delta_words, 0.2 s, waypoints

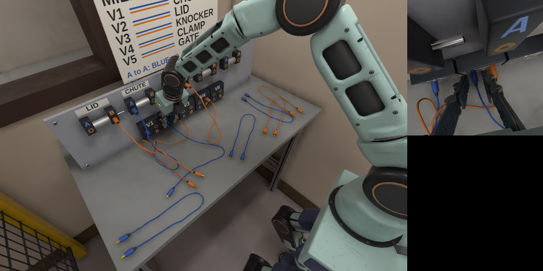R -160 547 607, -26 92 30, 76 0 65, 30. Camera 1420, -3 72 69, 100 4 0

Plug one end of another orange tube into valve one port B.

R right 8 up 17 near 10 tipaway 0
